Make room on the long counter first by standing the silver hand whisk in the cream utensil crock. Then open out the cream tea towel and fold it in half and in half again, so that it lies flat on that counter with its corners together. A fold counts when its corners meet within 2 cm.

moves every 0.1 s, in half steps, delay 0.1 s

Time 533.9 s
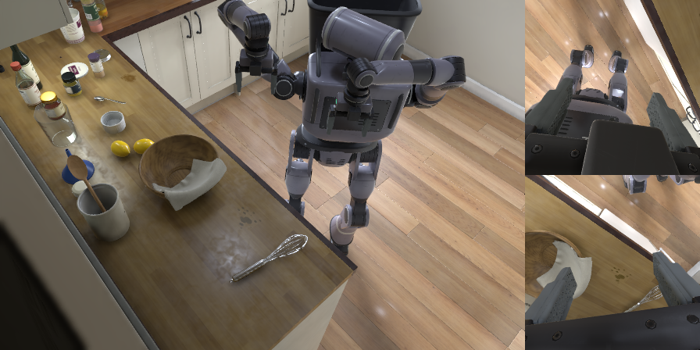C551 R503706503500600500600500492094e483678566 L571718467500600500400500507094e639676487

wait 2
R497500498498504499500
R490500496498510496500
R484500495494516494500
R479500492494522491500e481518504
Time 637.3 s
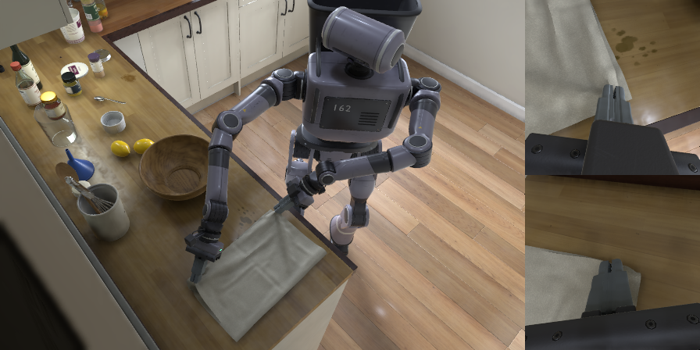C551 R459786379472570434410505543002e480731486 L521788443432571483474498596002e628733463

R490514505502502501500 L484512514501504503500
R491508504 L490508508
hold
R500502500 L499502502
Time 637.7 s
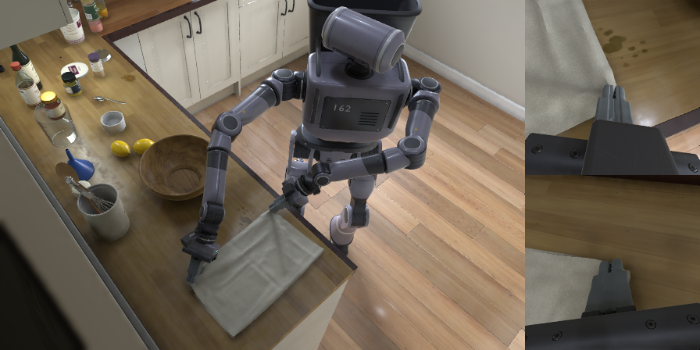C551 R456789380471571435410504544002e479733486 L517790446430570485477498597002e625735464

hold
hold
hold
R500502500 L499502502
R499504502 L499506502
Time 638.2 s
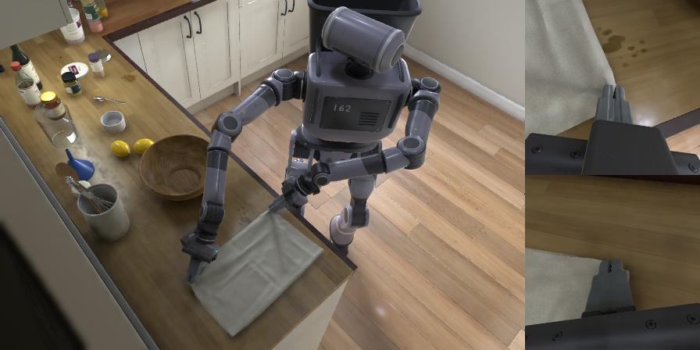C551 R456790380471571435410504544002e479733486 L517791446430570485477498597002e625736464

R500508504 L498512503
R500512504 L496514502
R500510504 L496512502
R499508502 L497508501
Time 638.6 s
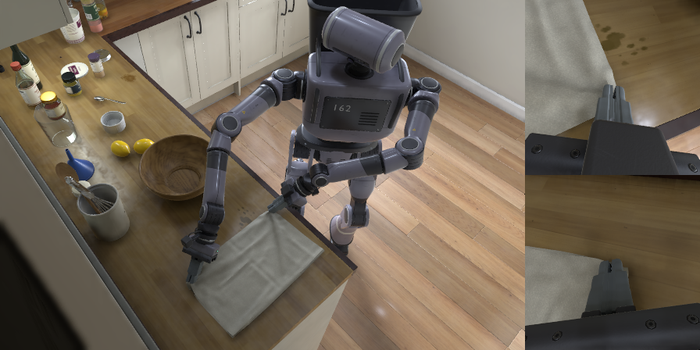C551 R455791381471570435411504544002e479733486 L516793447430570485477498597002e624737464

hold
hold
hold
R502500501500500500511 L502500501500502500511
hold
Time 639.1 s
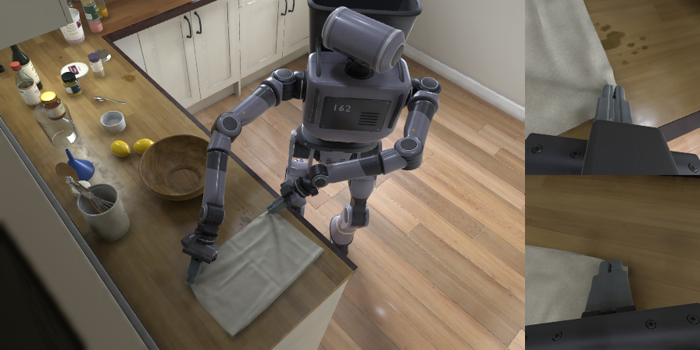C551 R455792381471570435411504544002e479734486 L516794447430570485477498597002e624737464

L500500500
hold
hold
hold
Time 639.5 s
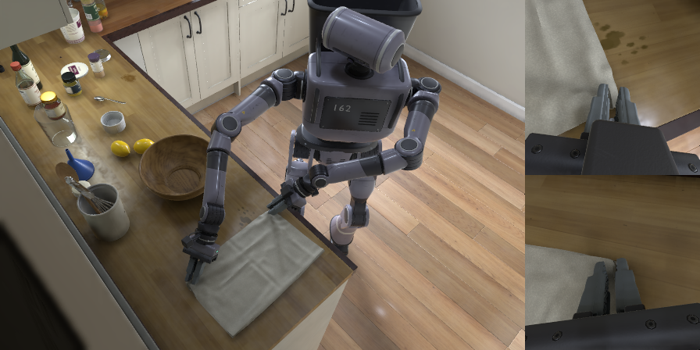C551 R456792381471570435410504544013e479734486 L516794447430570486478498597013e624738464

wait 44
R500500500500500500513 L500500500500500500513
hold
hold
hold
hold
hold
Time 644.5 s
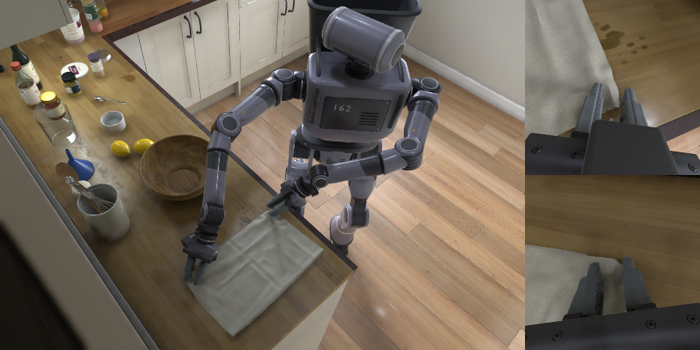C551 R456792381471570435411504544026e479734486 L516794447430570486478498597026e624738464

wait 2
R499496502 L502494501
R501490503 L502486501
R503480507 L504474500
R505472510501500498500 L508464503
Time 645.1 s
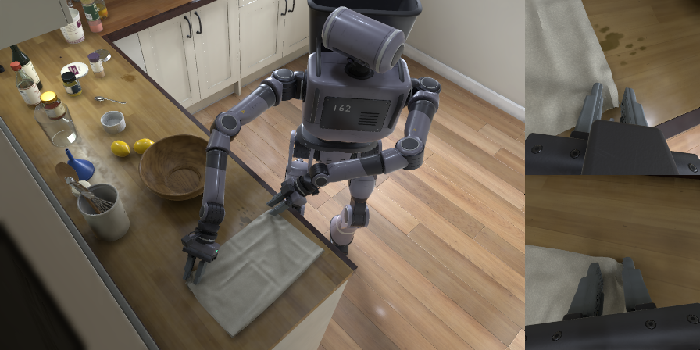C551 R456791382471570435411504544026e478733487 L516792447430570486478498597026e624737464

R506464513 L511456502
R506462516504500498500 L512452500
R510466521514498497500 L512464496
R514474523522496495500 L511478493
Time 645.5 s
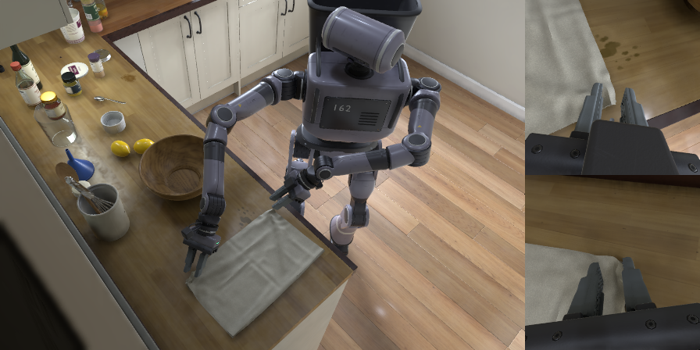C551 R457783385472572437410504544026e475728490 L519783447430570485478498597026e627731463

R517478525526494493500 L511488490
R518482528529494492500 L510494488
R516484524526494493500 L509498489
R514488519522496495500 L508498491
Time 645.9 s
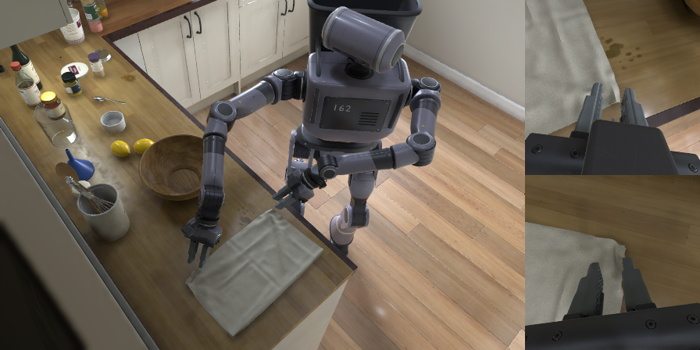C551 R461779391479584451409500540026e476724490 L521780445430570486478498597026e630730462

R509492513515498495500 L504498493
R505494508509498496500 L503498495
R502498504
R502500501
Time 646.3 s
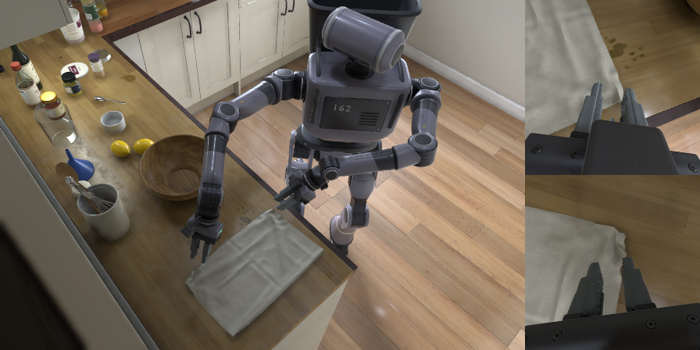C551 R463777393483590459408499538026e478723488 L522780444430570486478498597026e631730462

hold
hold
R506500506503496499500 L505500496501498498500
R514498516507490500500 L513500491503494495500
R527496532514482500500 L525500483505490489500
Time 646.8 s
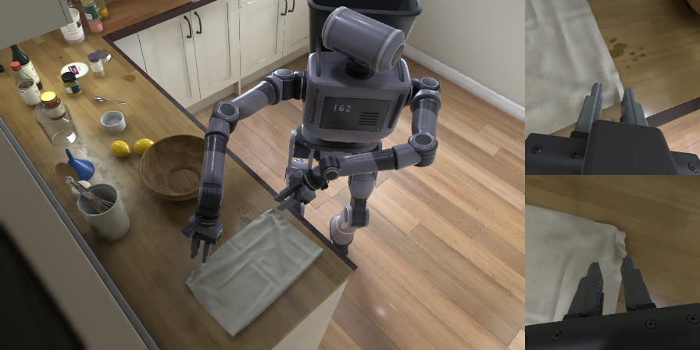C551 R463777394483590460407499537026e478723488 L522780444431571485477498597026e631730462

R539494546519474500500 L536500478507486485500
R552494559526464500500 L548500469509482482500
R562492570532458499500 L557500463509478478500e507472500
R568492576534456498500 L560500458511476476500e503468502
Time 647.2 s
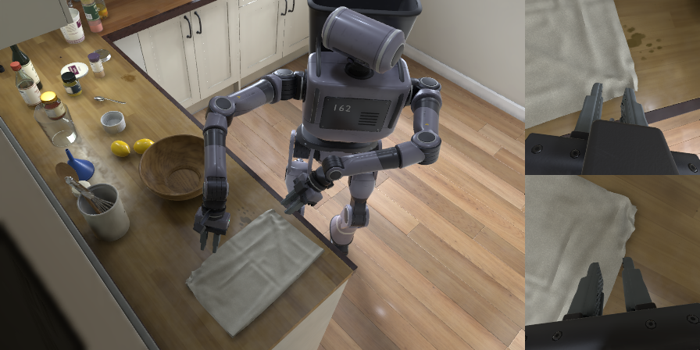C551 R471776403489594469402495519026e474720492 L529780439440578482467496594026e633727461

R568494579532454499503 L559500459511478476500e503478502
R572502577527452498500 L553502458511478479500
R576510574522452499505e488488519 L546506453509478482503
R580520572516450501500 L537510450506480487500
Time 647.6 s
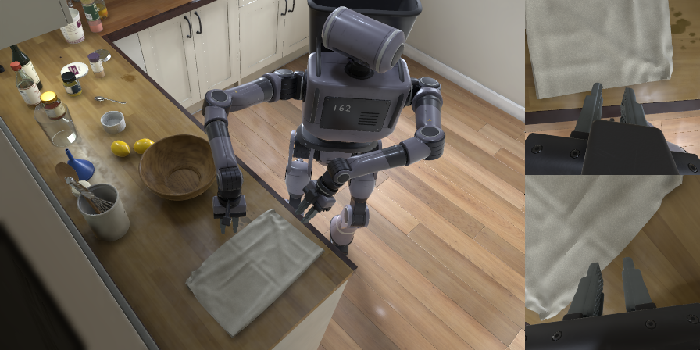C551 R485774419497599488401495484026e471718496 L542780430457588480451496587026e634722462

R583528571513450499504 L533512448504480490500
R582530569510452499500 L530516448505480492500
R580530565508454498500 L528514449504482493504
R572526558507458497500 L524512454503484495500
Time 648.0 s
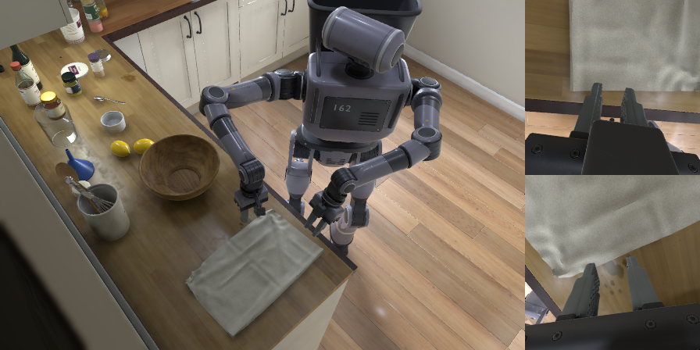C551 R502779433499600496414497450035e469717500 L549782419467592478438497578029e632724462

R560522547506466499503 L519510462503486495500
R541516533503476499500 L513506475502490497500
R525510520503486499500 L507504485499494497500
R511504509503494499500 L505502492
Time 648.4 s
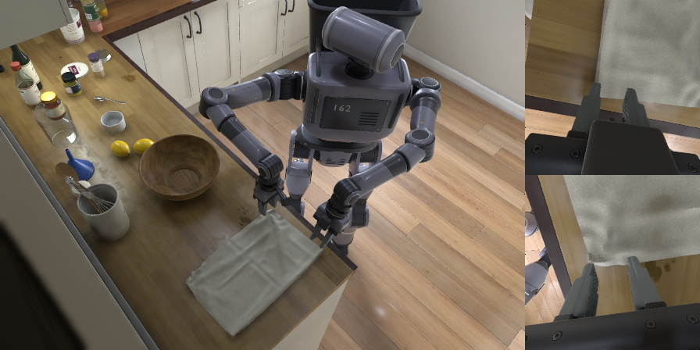C551 R515784444500600499430499428038e469718499 L554785411473594478430497572030e628726463

hold
hold
hold
R499510502 L498508499
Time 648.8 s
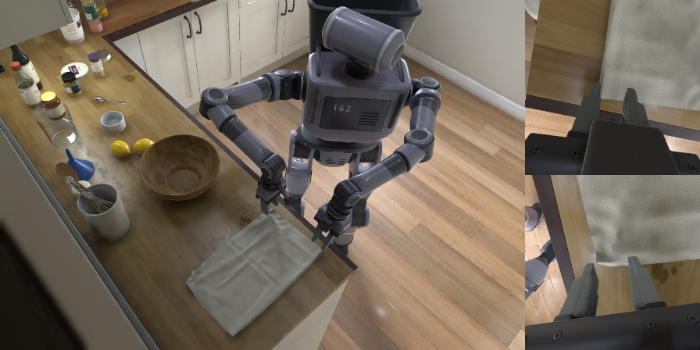C551 R516784445500600500431500427038e469718499 L554785410474594477430498571030e628727463

R499522502 L499518497
R496540502 L502532494
R495550504 L503540492499498502500
R495546504e499512497 L500540496
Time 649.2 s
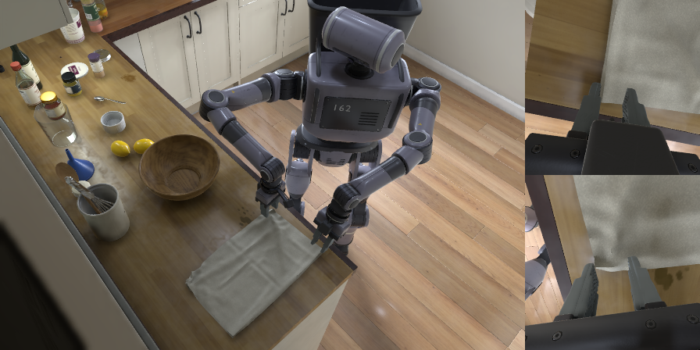C551 R516790445500600500431500427038e469720498 L554789409474594477430498571030e627729463

R499534502e502504497 L498532499
R500520500 L498520499
R500512500 L500514500
hold
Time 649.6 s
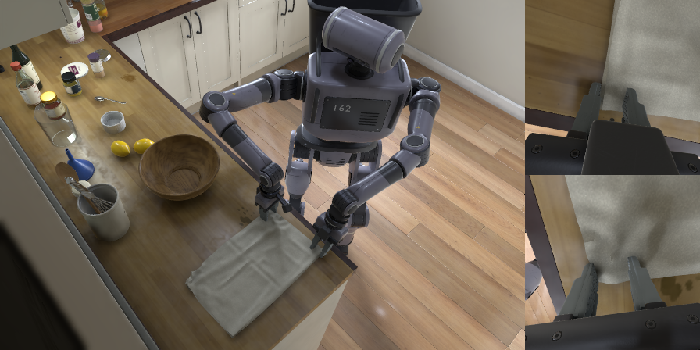C551 R515796445500600500431500428038e469722498 L554796409473593476429498571030e627733463

L500504500
R500514500
hold
R499512502500500500490 L499502497501500498493
R499510502500500500490
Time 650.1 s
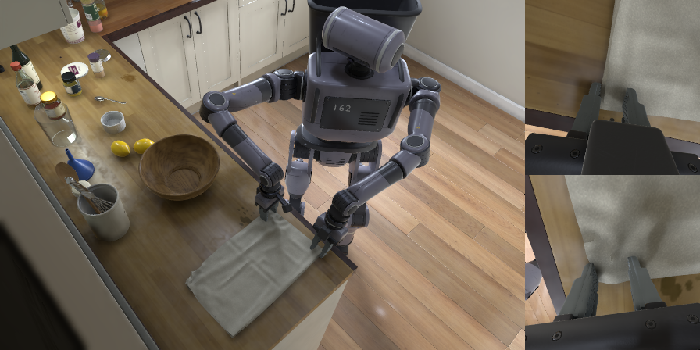C551 R515796445500600499431499428038e469722498 L554796409473593476429498571030e627733463

R500506500501500498490 L498502499500500500490
R500506500501500498490 L499502502
R500506500500500500490 L498502503
R499506502500500500490 L498502503500500500490
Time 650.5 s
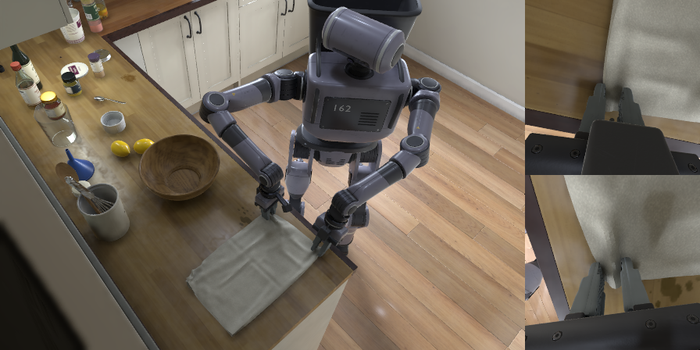C551 R515796445500600499431500427019e469722498 L554796409473593476429498571020e627733463

R499506502502500501491 L495502504502500501490
R499506502502500501494 L496502502500500500497
R500506500502500501495 L495502504501500498495
R499506502500500500495 L495502504
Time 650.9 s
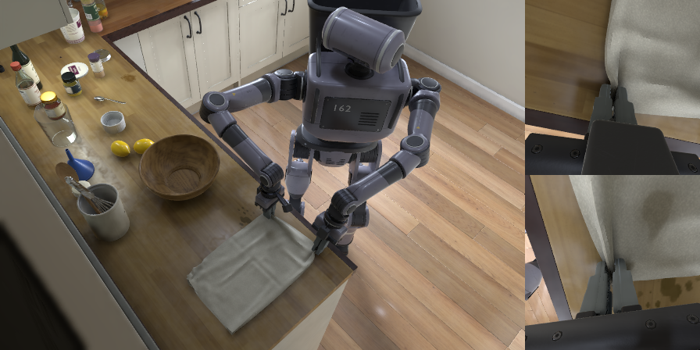C551 R515796445500600499431499427008e469722498 L553796410473593476429498570006e627733463

L495502504500500500500
L495502504
L497502505
L496502502
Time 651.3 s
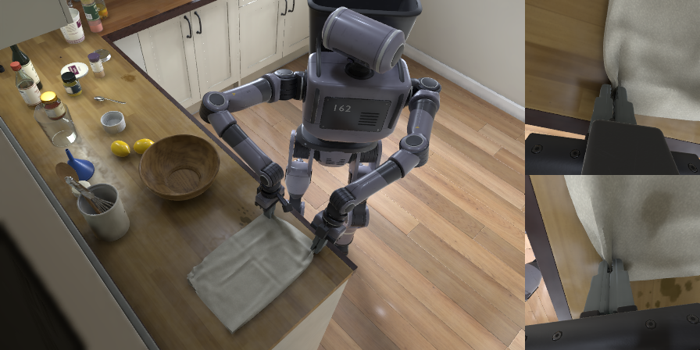C551 R515796445500600499431499428004e469722498 L552796411473593476429498570006e626733463

R499506502503500499490
hold
hold
R496502502 L498498499499500502500
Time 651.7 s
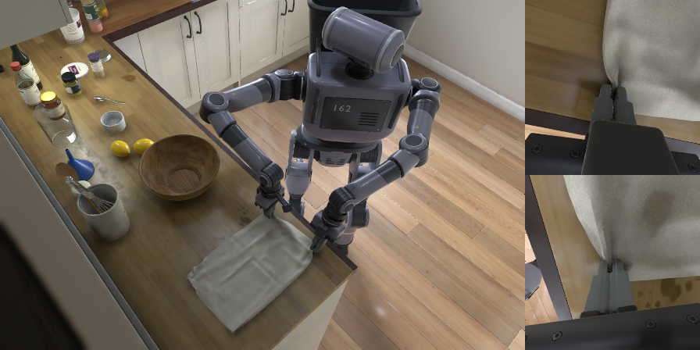C551 R515796445500600500431500428004e469722498 L552796411473593476429498570006e626733463

R494494501500498500500 L497490501498502503500
R494480498 L494476501496502507500
R493466496500496500500 L491462504494502510500
R492454495 L489450502491502514500
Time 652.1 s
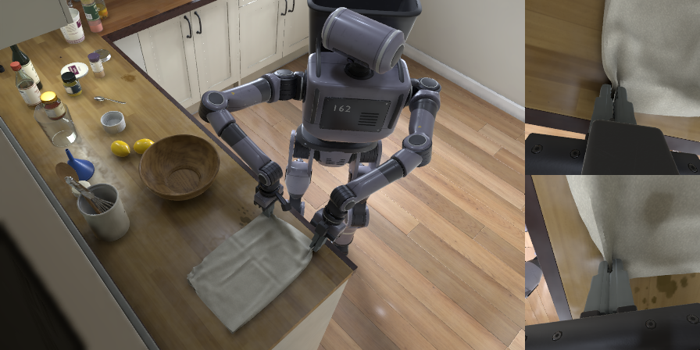C551 R514793445500600500432500427004e469721499 L551793411470592475430497571006e628731463

R490446494500496500500 L488442504490504512500
R490450494500496500500 L490446505490504512500
R492460495500496500500 L491456504493504512500
R493474496 L494472501496502507500
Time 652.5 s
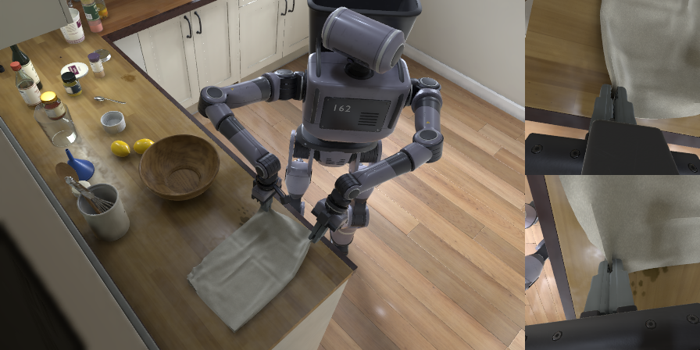C551 R512783444500600499434500425004e468718501 L549781412461587469432496573006e634725461

R495482497502498501500 L494482501497500505500
hold
L500498500
hold
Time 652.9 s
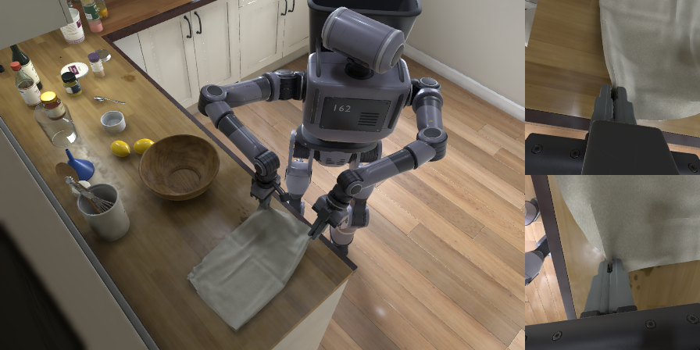C551 R512779443500600500435500424004e468717501 L548778412458585467432495573006e636723461

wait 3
R497492498497498501500 L497492501501500503500
R490482496494496501500 L493482503501498506500
R480464494493492503500 L487464506501494513500
R469450492491488504500 L480448509501490517500
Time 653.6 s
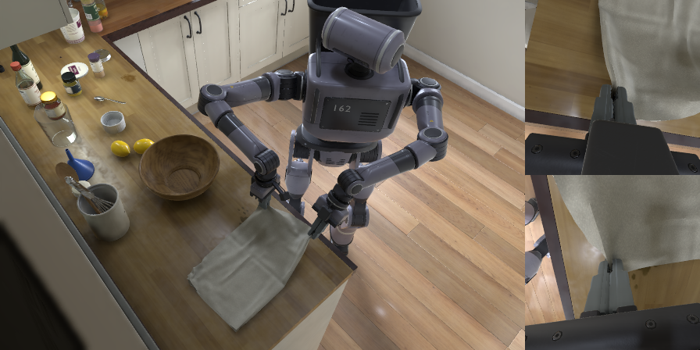C551 R510777443499600498437498423004e467716503 L547775413456584468432492573006e637721461

R460432489487486506500 L475430510502488523500e510466504
R453420489484484506500 L471418512503486528500
R449416487483480508500 L469414516505484529500
R450420485485478509500 L469418518508484529500
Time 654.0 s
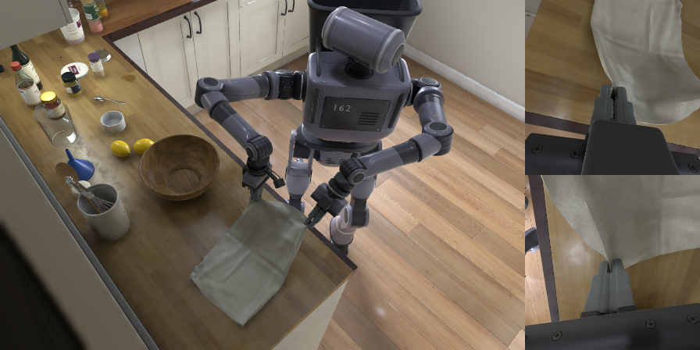C551 R503764441497599489444489418004e465714508 L542762415446577465428480567006e638716462

R452422482488476511500e497480519 L470420521512484529500
R455424481490474512500e502478511 L471424527516484527500
R457426482490472515500e504480509 L474426531519486526500
R457430482490472515500e504482505 L472428532521486527500
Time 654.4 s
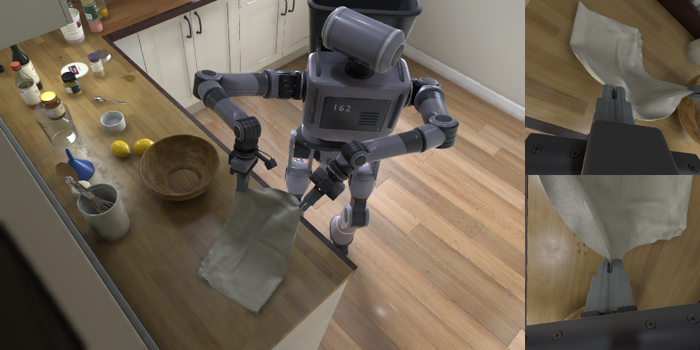C551 R491745437492597478463476410004e464709513 L535743420435567464427457553003e639709464

R458430480493472515500e506482502 L474430531522486528500
R462432481493470515500e508480498 L474430533523486527500
R467436481495470516500 L475436536524488525500
R470440484495470516500 L475440536527488524500
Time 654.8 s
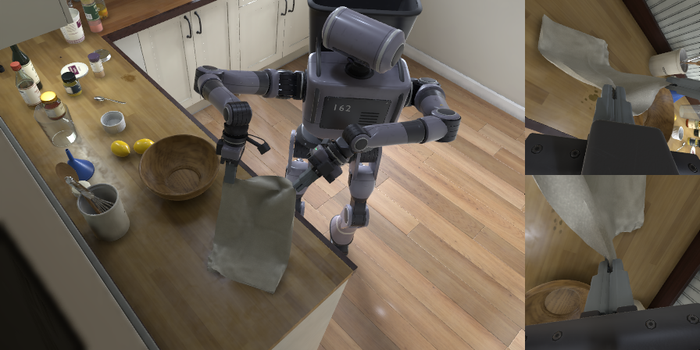C551 R484732434488595471483469406004e465706513 L531730426427560467432438539003e639706465

R477446483497470517500 L475446539528490523500
R479450484497470517500 L475448539528492523500
R482450484497470517500 L476450542528492523500
R484452485498470518500 L476452542531492522500
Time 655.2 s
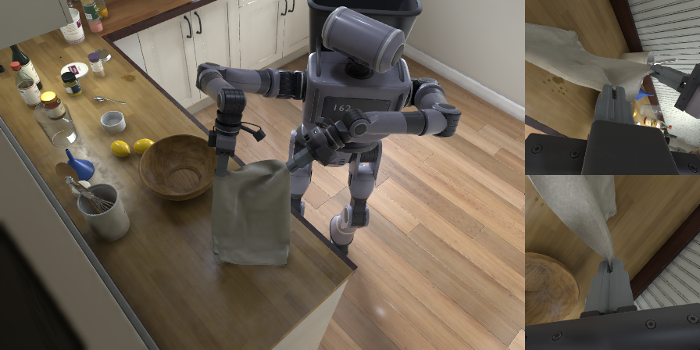C551 R478719430484592465511466407004e468702511 L525717435419552473443420517003e638702467

R487454487498470518500 L476456542531494522500
R487458487499470516500 L475458539531494522500
R491464487500470514500 L474462538531496522500
R496468488500472514500 L474466538528496523500
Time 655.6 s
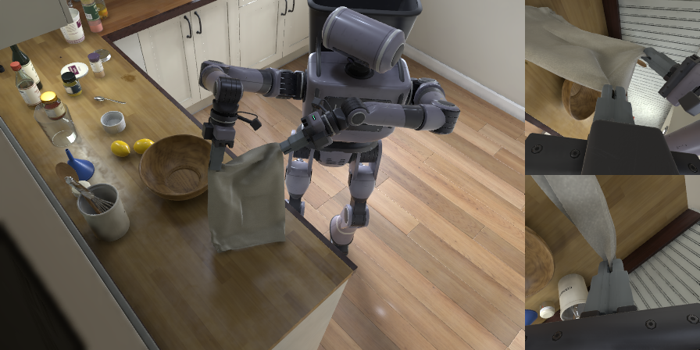C551 R475711428482590460532467411004e470699510 L520709443413545479455411497003e637701468

R499472487501472517500 L474472538528496523500
R500474488501472517500 L476474537529498521500
R499478490501476513500 L478478531526498519500e494494506
R500482493501482510500 L482484524521498516500
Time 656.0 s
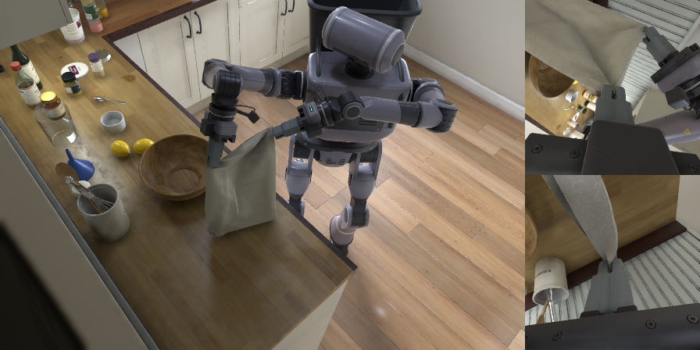C551 R475704425481588457556474421004e474696507 L514701452407533486471408474003e635700469

R500490496500488507500 L488488519514500511500
R499494497500492504500 L493492512509500508500
R499498497501496503500
hold
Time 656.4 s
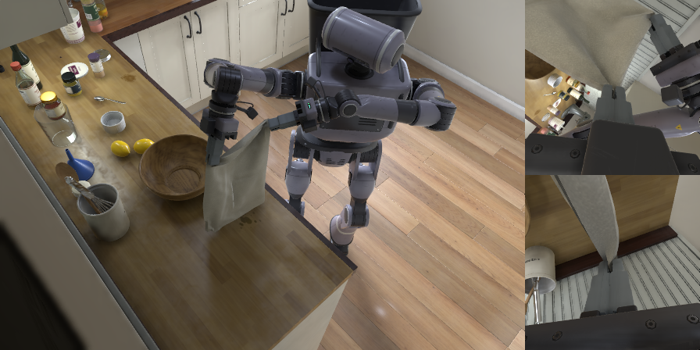C551 R475702424480588456563476426004e474695507 L512699455405528488478409465003e634699469

hold
R500500500
hold
hold
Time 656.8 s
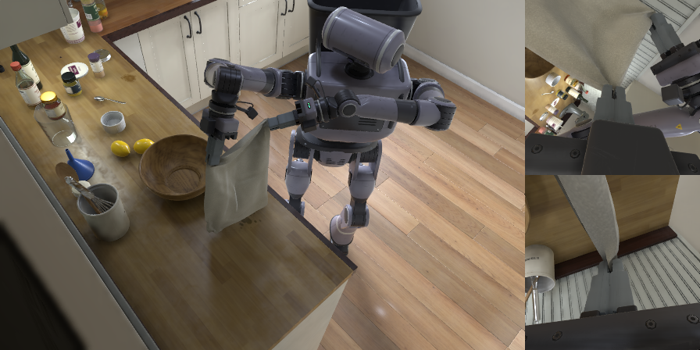C551 R475702424480588456563477426004e474695507 L512699455405527488478409465003e634699469

hold
hold
hold
hold
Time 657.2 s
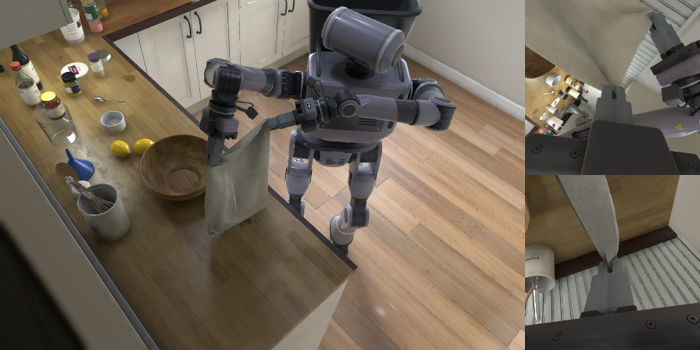C551 R475702424480588456563477426004e475695507 L512699455405527488478409465003e634699469

hold
hold
hold
hold
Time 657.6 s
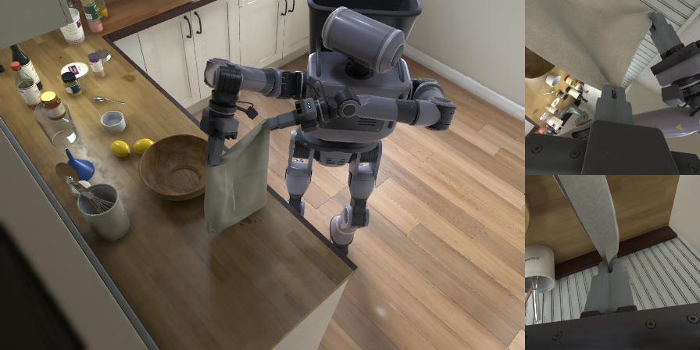C551 R475702424480588456563477426004e475695507 L512699455405527488478409465003e634699469

hold
hold
hold
hold
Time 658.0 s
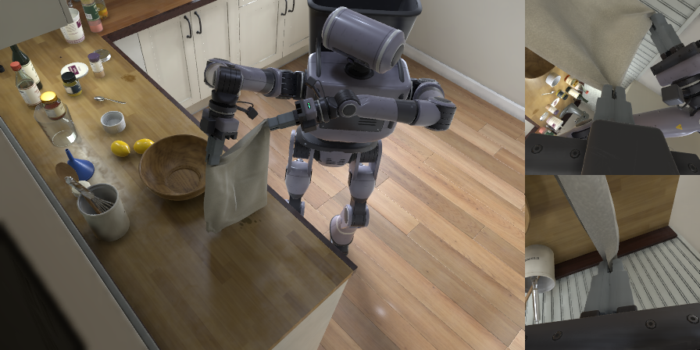C551 R475702424480588456563477426004e475695507 L512699455405527488478409465003e634699469

hold
hold
hold
hold
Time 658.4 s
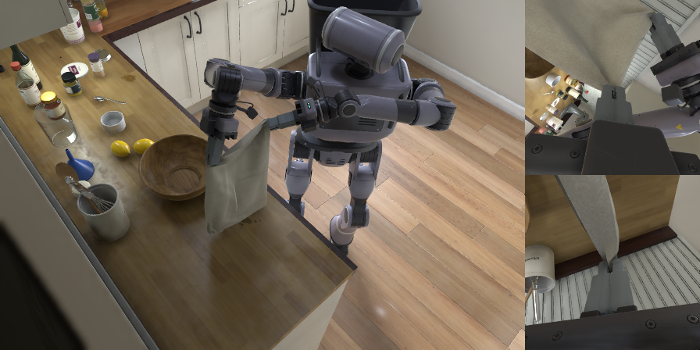C551 R475702424480588456563477426004e475695507 L512699455405527488478409465003e634699469

R502512497501498498500 L504500498499500497500
R505526492504498498500 L506502494496500495500
R511540483505500496500 L512510484496498488500
R520544475505500496500e506504487 L520522475497496482500
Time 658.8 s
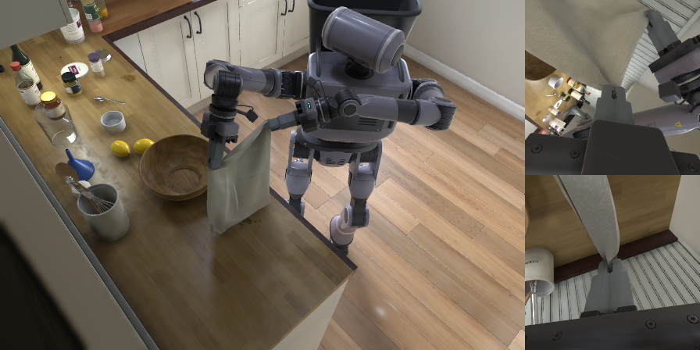C551 R476707422482589458563477426004e474697505 L513700454406532487474409467003e634699469

R530542464503498495500e513504475 L530528467498494477500
R537534457502498494500e521504466 L538530458497492475500
R543526447499498494500 L547522449495490473500
R548518443497498498500 L551516442493488474500
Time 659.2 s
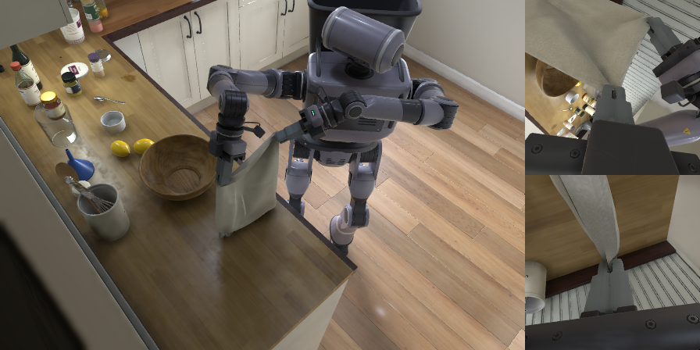C551 R482714415486590460563477426004e477697501 L519706446413545482462414467003e636698469

R553512439495496497500 L555512440493488474500
R554514437493496496500 L555516440494488475500
R551528438492496497500 L553530439496488476500
R549544441489496498500 L552546441495488478500
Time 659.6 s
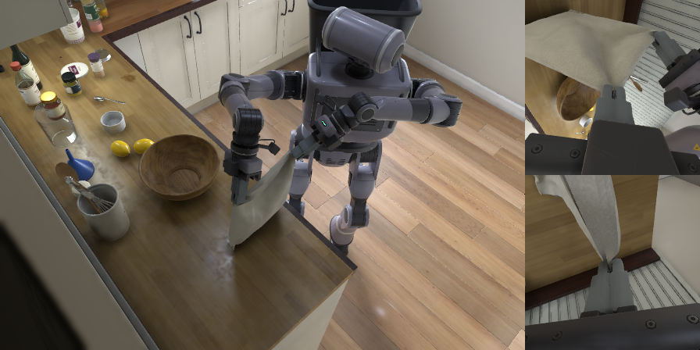C551 R494717402490590457564472428004e486698492 L530709434424559472450420467003e638696470

R548562443488496497500 L550566444496488481500
R547576445488498497500 L546580446496490481500
R546584446488498497500 L546586446497490482500
R548584447488496497500 L546586446497490482500
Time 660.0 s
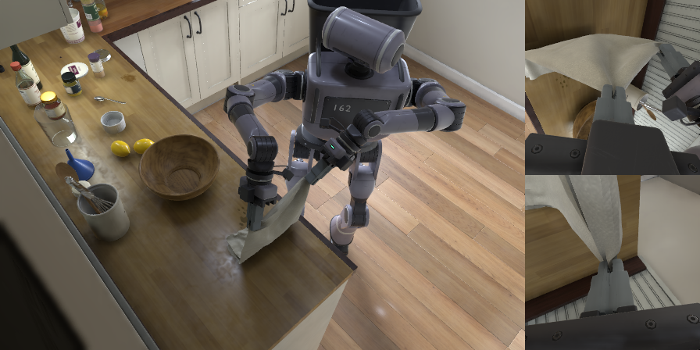C551 R504731390492586450564466431004e490704485 L541724421436568464441427465003e641699468

R548584447488496497500 L546586446497490482500
R548584447488496497500 L545586448497490482500
R543582451490496496500 L543586451498490485500e504522490
R532576461 L534584462500492486500e498522492
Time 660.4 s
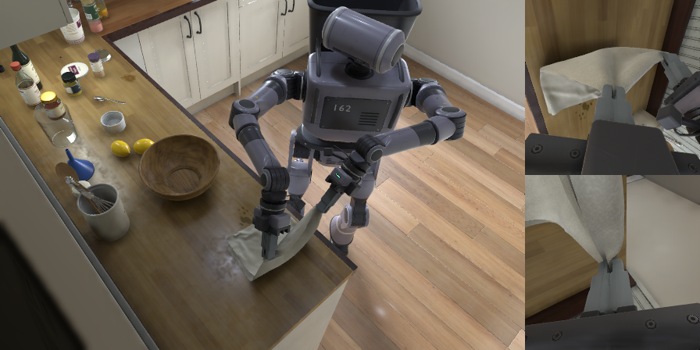C551 R515752377496582442565458436004e495715478 L551744409450576458435435461003e643706464

R510568488503498499500 L512574489505494492500
R489560514513498501500 L487566518511498498500
R466550538523500501500 L463558543512500503500
R452542553532500501500 L449554558515500507500
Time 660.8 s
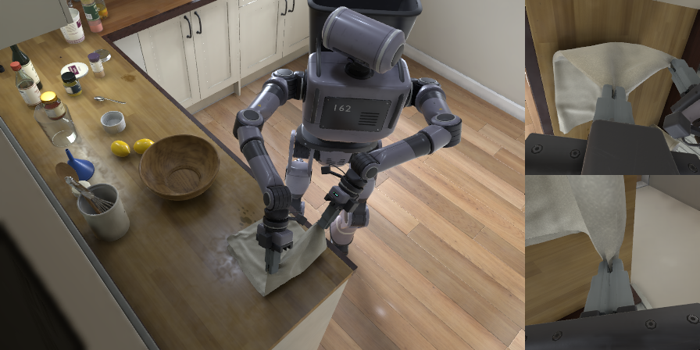C551 R515764377496585447565462434004e497720476 L551758409453579461433439457003e642710463

R450538556532500501500 L448550559515502507500
R454538554528500501500 L452548557515504507500
R459538550526500500500 L456546550512504507500
R463534543524500499500 L459542545509504508500
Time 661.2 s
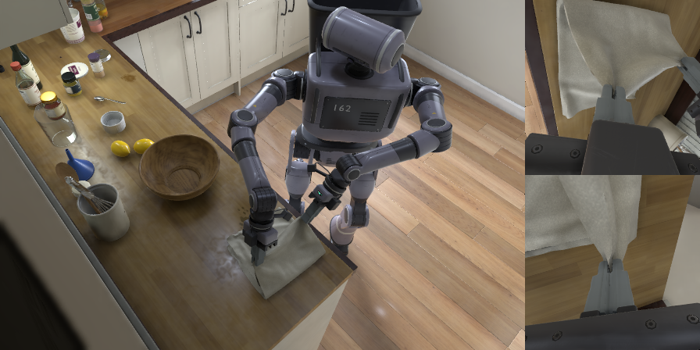C551 R505772389496594466566477428004e492722478 L541768422448580470436441452003e637714463

R468528536520500498500 L465536540507502507500
R474524531516500501500 L472530532506502506500
R482516522512502500500 L481522523
R490510512 L489512514503502502500
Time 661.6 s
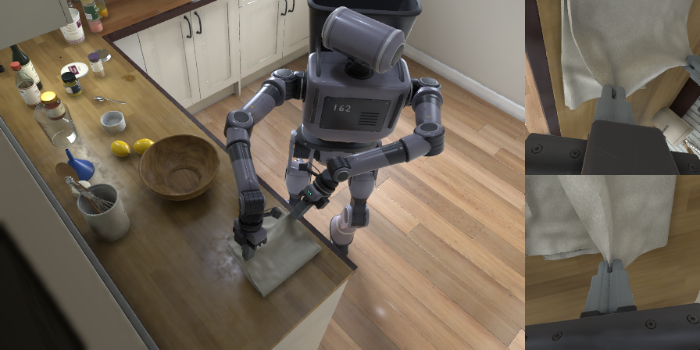C551 R499778396496598479566487426004e490724479 L534776430444579475438440450003e633719462

R496504507503500499500 L497504505
hold
R500500500502500501500
L500500500
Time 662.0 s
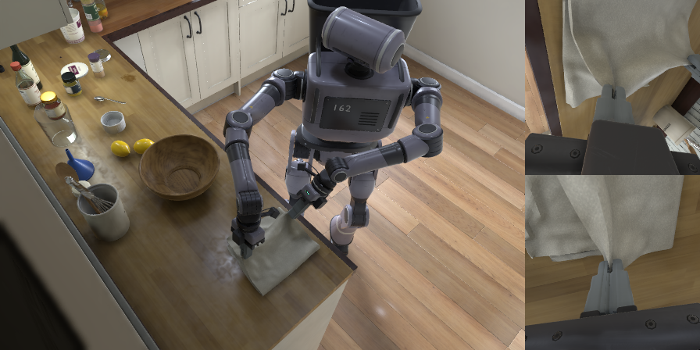C551 R498779397497598481565488425004e489724479 L533777431443579476438440450003e632720462

hold
hold
R498502503 L498502503
R495504508503500499500 L496506507
R487508518506502499500 L493510512501502503500
